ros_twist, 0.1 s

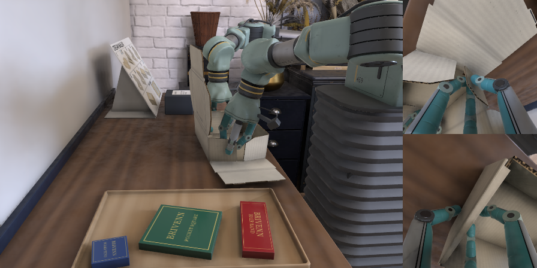R 541 -83 26, 0 0 -100, -6 100 0, 36, tips 0 -27 144, 20 14 143, -21 15 144. L 536 148 44, 25 -9 -96, 31 95 -1, 0, tips 0 10 145, 2 -4 146, -7 -2 146. Base. Camera 681 941 370, -8 -94 -34, -100 9 1

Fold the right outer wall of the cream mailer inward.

right_twist: {linear: {x: 0.000, y: -0.005, z: 0.000}, angular: {x: 0.00, y: 0.00, z: 0.00}}
right_gripper: {position: 0.058}
right_thumb: {thumb_x: 0.000, thumb_y: 0.000, thumb_z: 0.000}
right_index: {index_x: 0.016, index_y: 0.003, index_z: 0.004}
right_middle: {middle_x: -0.017, middle_y: 0.003, middle_z: 0.001}
left_twist: {linear: {x: 0.000, y: -0.005, z: 0.001}, angular: {x: 0.00, y: 0.00, z: 0.00}}
left_gripper: {position: 0.031}
left_thumb: {thumb_x: 0.000, thumb_y: 0.000, thumb_z: 0.000}
left_index: {index_x: 0.000, index_y: 0.000, index_z: 0.000}
left_middle: {middle_x: 0.000, middle_y: 0.000, middle_z: 0.000}
cmd_vel: {linear: {x: 0.000, y: 0.000}, angular: {z: 0.00}}
